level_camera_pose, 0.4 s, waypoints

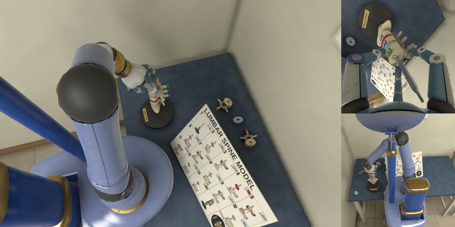R -99 749 461, 46 88 12, 86 -47 21, 61, tips 0 -39 146, 34 19 147, -33 19 147. Base. Camera 1001, -3 91 42, 100 3 0
R475687365546588512586453521061t500500500i500500500m500500500 B500500500

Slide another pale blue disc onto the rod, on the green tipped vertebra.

R462685363545589511579455541059t500502501i498499500m502499500
